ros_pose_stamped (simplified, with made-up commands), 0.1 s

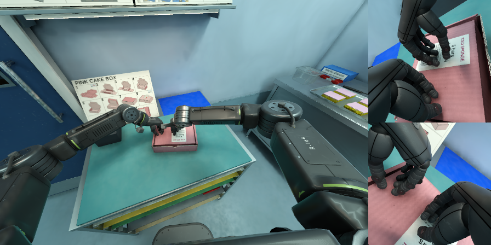R 544 10 950, -10 10 -99, 98 17 -9, 12, tips 12 29 104, 18 50 106, 4 56 107, -11 51 103, -23 52 92. L 549 87 946, -9 -7 -99, -54 84 -1, 8, tips 12 -29 104, 17 -50 106, 3 -49 105, -10 -50 102, -23 -52 92. Base. Head -5 46. Camera 132 -7 1451, 69 -6 -72, -9 -100 0
right_pose: {position: {x: 0.5436, y: 0.0105, z: 0.9504}, orientation: {x: -0.645, y: -0.761, z: -0.005, w: 0.073}}
right_gripper: {position: 0.0117}
right_thumb: {thumb_x: 0.0123, thumb_y: 0.0288, thumb_z: 0.1043}
right_index: {index_x: 0.0180, index_y: 0.0502, index_z: 0.1059}
right_middle: {middle_x: 0.0039, middle_y: 0.0561, middle_z: 0.1071}
right_ring: {ring_x: -0.0107, ring_y: 0.0508, ring_z: 0.1025}
right_little: {little_x: -0.0231, little_y: 0.0522, little_z: 0.0918}
left_pose: {position: {x: 0.5490, y: 0.0873, z: 0.9459}, orientation: {x: 0.279, y: -0.958, z: 0.021, w: 0.055}}
left_gripper: {position: 0.0077}
left_thumb: {thumb_x: 0.0123, thumb_y: -0.0292, thumb_z: 0.1045}
left_index: {index_x: 0.0173, index_y: -0.0496, index_z: 0.1058}
left_middle: {middle_x: 0.0033, middle_y: -0.0494, middle_z: 0.1046}
left_ring: {ring_x: -0.0104, ring_y: -0.0501, ring_z: 0.1021}
left_little: {little_x: -0.0233, little_y: -0.0524, little_z: 0.0922}
base: {forward: 0.0000, left: 0.0000, turn_left: 0.000}
head: {pan: -0.089, tilt: 0.804}

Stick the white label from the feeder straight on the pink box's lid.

right_pose: {position: {x: 0.5093, y: 0.0119, z: 0.9428}, orientation: {x: -0.643, y: -0.761, z: 0.000, w: 0.081}}
right_gripper: {position: 0.0119}
right_thumb: {thumb_x: 0.0121, thumb_y: 0.0288, thumb_z: 0.1042}
right_index: {index_x: 0.0180, index_y: 0.0498, index_z: 0.1058}
right_middle: {middle_x: 0.0037, middle_y: 0.0565, middle_z: 0.1087}
right_ring: {ring_x: -0.0108, ring_y: 0.0502, ring_z: 0.1022}
right_little: {little_x: -0.0231, little_y: 0.0517, little_z: 0.0919}
left_pose: {position: {x: 0.5495, y: 0.0881, z: 0.9419}, orientation: {x: 0.280, y: -0.958, z: 0.018, w: 0.059}}
left_gripper: {position: 0.0105}
left_thumb: {thumb_x: 0.0121, thumb_y: -0.0293, thumb_z: 0.1047}
left_index: {index_x: 0.0173, index_y: -0.0498, index_z: 0.1058}
left_middle: {middle_x: 0.0033, middle_y: -0.0551, middle_z: 0.1084}
left_ring: {ring_x: -0.0104, ring_y: -0.0496, ring_z: 0.1021}
left_little: {little_x: -0.0232, little_y: -0.0523, little_z: 0.0922}
base: {forward: 0.0000, left: -0.0001, turn_left: -0.001}
head: {pan: -0.092, tilt: 0.803}
